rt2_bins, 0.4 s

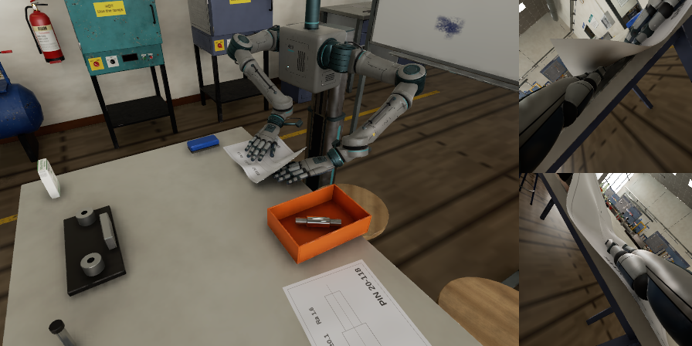R 495 246 836, 32 6 -95, 84 45 31, 26, tips 55 104 74, 27 140 92, 4 150 97, -17 142 93, -40 120 81. L 506 448 841, 31 -16 -94, -83 43 -35, 26, tips 56 -104 74, 27 -141 91, 4 -150 97, -17 -142 92, -40 -120 81. Camera 1102 1032 1492, -48 -65 -59, -80 60 -2

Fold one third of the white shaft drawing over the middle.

0 129 131 142 128 128 128 198 128 128 128 128 128 128 128 128 128 128 128 128 128 128 128 128 128 128 128 128 128 183 128 128 128 128 128 128 128 128 128 128 128 128 128 128 128
